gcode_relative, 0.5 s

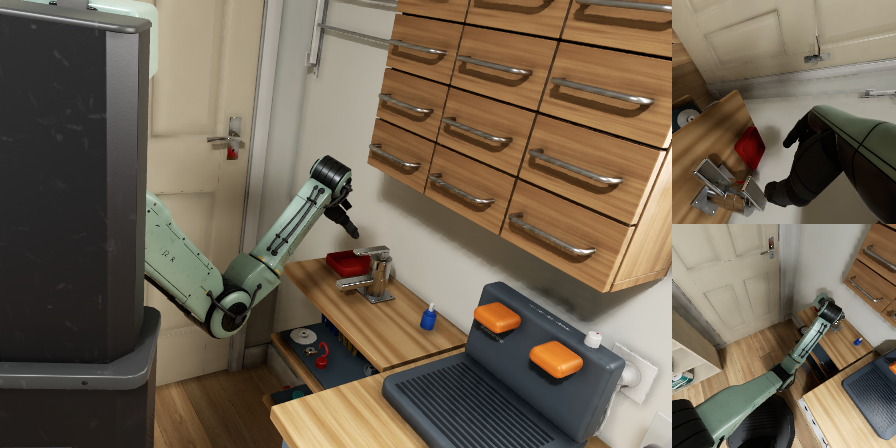R 588 -491 198, 25 -64 -72, 94 35 1, 43, tips 20 13 149, 20 98 150, 8 53 90, -13 49 80. Base. Camera -593 -187 701, 90 -21 -38, -16 -97 16

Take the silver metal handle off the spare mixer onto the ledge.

G91 G1 X-3.6 Y-72.0 Z-21.4 A-5.1 B-0.9 C2.3 S43.0
